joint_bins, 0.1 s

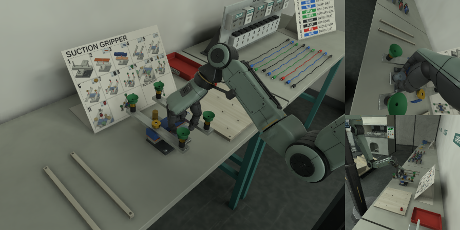R joints 74 15 101 27 -100 -60, 305 -450 88, -13 -5 -99, 99 -11 -12, 15, tips 20 32 149, 20 81 150, 8 52 89, -13 49 79. Torso joints 749. Base. Camera 611 143 669, -32 -71 -62, -93 36 6

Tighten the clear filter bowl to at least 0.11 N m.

126 123 135 119 137 153 0 128 123 128 127 133 128 128 128 128 128 128 128 128 128 128 128
